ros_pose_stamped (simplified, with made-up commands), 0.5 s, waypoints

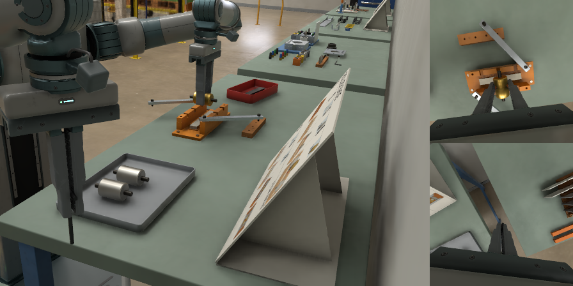R 693 -418 156, 0 0 -100, -39 -92 0, 4. L 431 287 83, 0 -1 -100, 19 -98 1, 37. Base. Camera 1111 -740 467, -48 78 -39, 84 54 5
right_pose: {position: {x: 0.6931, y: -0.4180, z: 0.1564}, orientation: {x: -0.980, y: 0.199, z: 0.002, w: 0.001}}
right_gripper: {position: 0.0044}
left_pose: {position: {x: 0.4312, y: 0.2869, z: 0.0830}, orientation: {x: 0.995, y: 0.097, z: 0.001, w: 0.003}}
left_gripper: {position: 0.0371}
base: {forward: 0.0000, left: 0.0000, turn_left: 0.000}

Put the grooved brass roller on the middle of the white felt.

right_pose: {position: {x: 0.6935, y: -0.4185, z: 0.1561}, orientation: {x: -0.980, y: 0.199, z: 0.002, w: 0.001}}
right_gripper: {position: 0.0000}
left_pose: {position: {x: 0.4309, y: 0.2916, z: 0.0690}, orientation: {x: 0.995, y: 0.097, z: -0.002, w: 0.001}}
left_gripper: {position: 0.0000}
base: {forward: 0.0001, left: 0.0000, turn_left: 0.000}
